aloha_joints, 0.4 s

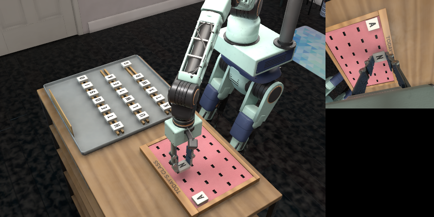R joints -33 56 1 68 -1 56 -56, 551 344 87, 0 0 -100, 100 0 0, 41. Torso joints 404. Base. Camera 976 943 957, -38 -65 -66, -85 52 -1
[-0.573, 0.969, 0.017, 1.194, -0.014, 0.982, -0.980, 0.29, 0.404, 0.000, 0.000, 0.000]

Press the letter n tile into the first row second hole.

[-0.646, 1.104, 0.024, 0.962, -0.019, 1.071, -0.904, 0.22, 0.404, 0.000, 0.000, 0.000]
